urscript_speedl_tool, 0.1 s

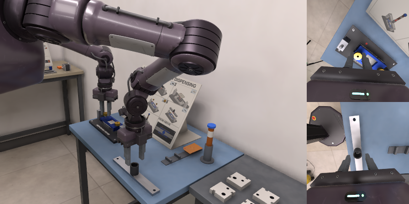R -46 495 727, 0 100 1, 77 0 64, 46. L -214 499 1113, -1 100 0, 95 1 -31, 24. Base. Camera 565, 1 36 93, 100 -4 0

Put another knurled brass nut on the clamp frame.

speedl(in_tool([0.000, 0.000, 0.000, 0.00, 0.00, 0.00]), a=5) # right
rq_move(147) # right
speedl(in_tool([0.003, 0.001, 0.017, 0.00, 0.00, 0.00]), a=5) # left
rq_move(255) # left
set_base([0.000, 0.000, 0.00])
